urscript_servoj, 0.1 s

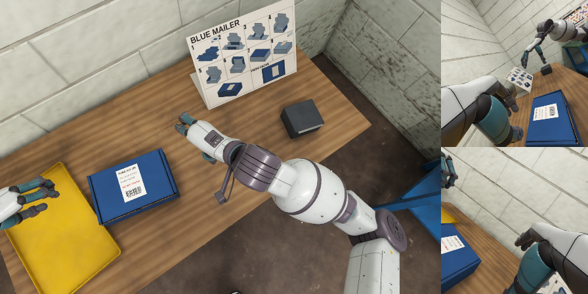R joints 51 48 -19 130 41 -71 26, 677 -207 259, 34 12 -93, 87 34 36, 119, tips 21 -12 152, 30 128 154, 6 128 155. L joints 73 64 -45 106 114 -50 -44, 695 228 258, 17 -38 -91, -36 84 -41, 32, tips 21 -32 153, 30 -84 155, 6 -85 155. Torso joints 467. Base. Camera 406 -161 978, 30 -13 -94, -41 -91 0
servoj([0.8983, 0.8440, -0.3286, 2.2712, 0.7230, -1.2395, 0.4466]) # right
rq_move(0) # right
set_thumb([0.021, -0.012, 0.152]) # right
set_index([0.030, 0.128, 0.154]) # right
set_middle([0.006, 0.128, 0.155]) # right
servoj([1.2810, 1.1193, -0.7871, 1.8535, 1.9815, -0.8812, -0.7631]) # left
rq_move(186) # left
set_thumb([0.021, -0.032, 0.153]) # left
set_index([0.030, -0.084, 0.155]) # left
set_middle([0.006, -0.085, 0.155]) # left
set_torso([0.467])
set_base([0.000, 0.000, 0.0000])

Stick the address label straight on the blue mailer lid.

servoj([0.8688, 0.8735, -0.2937, 2.2649, 0.7634, -1.1864, 0.4192]) # right
set_thumb([0.021, -0.014, 0.152]) # right
set_index([0.030, 0.129, 0.154]) # right
set_middle([0.006, 0.130, 0.155]) # right
servoj([1.2851, 1.1251, -0.7857, 1.8544, 1.9802, -0.8849, -0.7518]) # left
rq_move(149) # left
set_thumb([0.021, -0.021, 0.153]) # left
set_index([0.030, -0.095, 0.155]) # left
set_middle([0.006, -0.095, 0.155]) # left
set_base([0.000, 0.000, -0.0001])
